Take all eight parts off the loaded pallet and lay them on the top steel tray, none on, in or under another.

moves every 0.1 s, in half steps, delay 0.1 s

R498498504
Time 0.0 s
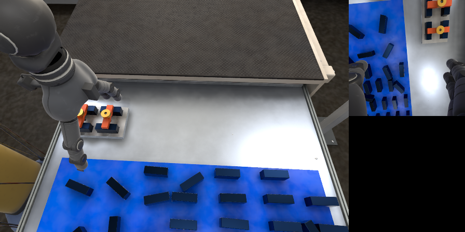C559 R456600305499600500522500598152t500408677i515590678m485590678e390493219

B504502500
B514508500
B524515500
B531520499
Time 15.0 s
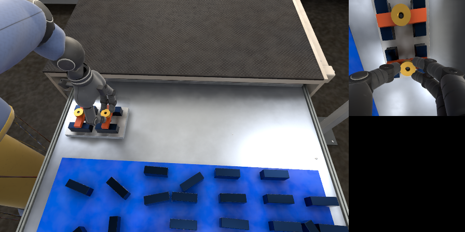C559 R441644341500600500525500597021t500477676i515520677m485520677e429517241

R498496504498402501500e485472514
R498496504499402498500
R495496503499402498500e485472514
R495496503500402500500
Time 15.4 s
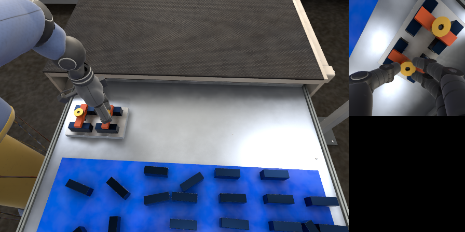C559 R441644341500600500453500588020t500477676i515519677m485520677e425510244

R495498503500402500500e485472514
R497496502500402500500
R495496503499402498500e482472517
R495496503499400498500
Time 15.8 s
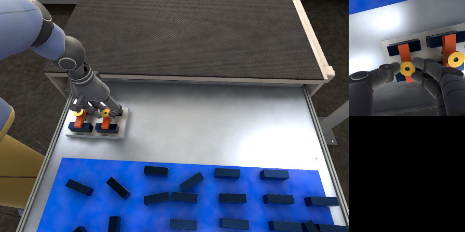C559 R441644341500600500403500525020t500476676i515519677m485519677e422504247

R494496501498400501500e482472520
R496496500498402501500
R496496500499402498500e481472518
R496496500499402498500
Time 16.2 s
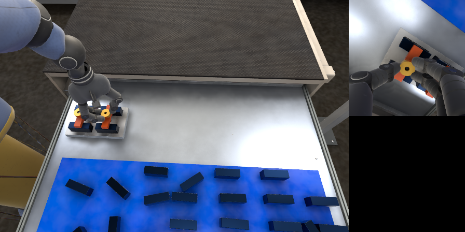C559 R441644342500600500412500452020t500476676i515519677m485519677e417497252

R496496500500402500500e480474521
R496496500500402500500
R497496499500402500500e477474525
R497496499498402501500
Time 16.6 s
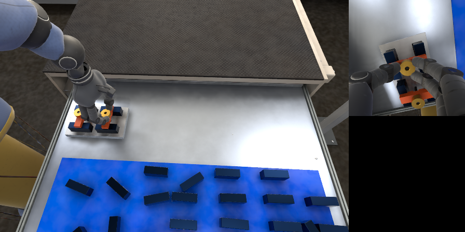C559 R441644342500600500459500409020t500476676i515519677m485519677e413491256

R497496499499402498500
R497496499499402498500
R497496499500402500500e475476529
R498496501500402500500
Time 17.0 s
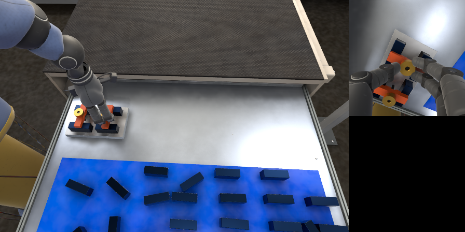C559 R441644342500600500541500409020t500476676i515519677m485519677e407485262

R498496501499402498500
R498496501499402498500t500512496i500492497m500493498e475478533
R500496500500404500500t500502500i500498500m500499500
R498496501500414500500t500499500i500501500m500501500
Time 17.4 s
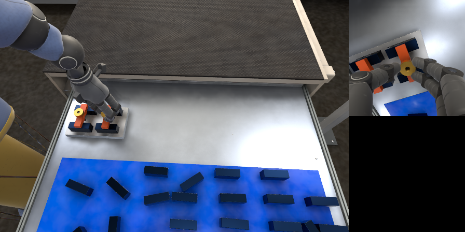C559 R441644341500600500592500461020t500476676i515519678m485519677e401480269

R498496501499452498500t500497500i500502500m500502500
R499498503499484498500t500497499i500503499m500503499
R499498503500498500500t500494500i500507500m500506500
R498498501t500495500i500507500m500507500
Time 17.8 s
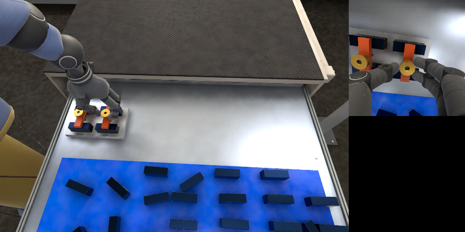C559 R441644341501600500600499500026t500473677i515522678m485522677e398477273

Rt500497500m500505501
Ri500503500m500503501
R498498501500512500500
R498498501500550500500e515512486
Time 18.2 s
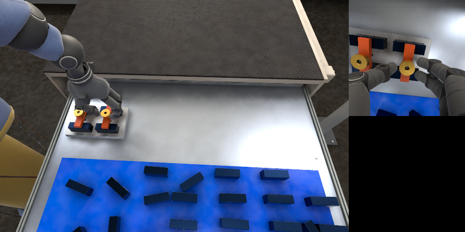C559 R441644341500600500600500500037t500469677i515528678m485528678e398477273

R499500503500584500500
R499498503500596500500
R498498501501596502500e527526470
R498498501501598502500
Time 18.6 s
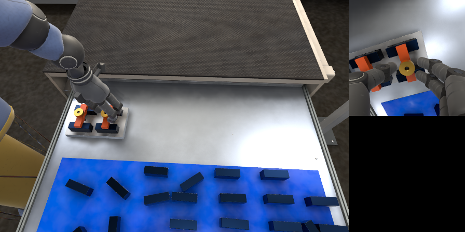C559 R441644341500600500586500449038t500469677i515529678m485529678e403481268

R497498502500598500500
R497498502500598500500e527526475
R498500501500598500500
R499498503500596500500
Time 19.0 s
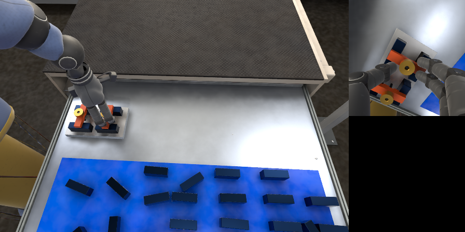C559 R441644341500600500538500407038t500469677i515529678m485529678e408486261

R499500503500598500500e525532479
R499498503500598500500
R497498502500598500500e525530479
R497498502498598501500
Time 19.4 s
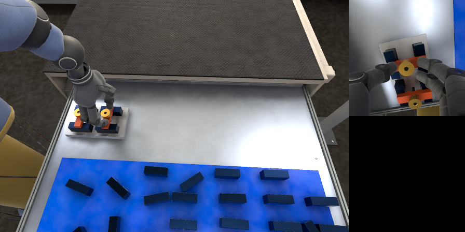C559 R441644341500600500457500410038t500469677i515529678m485529678e413492255

R498500504498598501500e524532481
R499500503500598500500e521530481
R498498501500598500500
R498498501500598500500e521532481
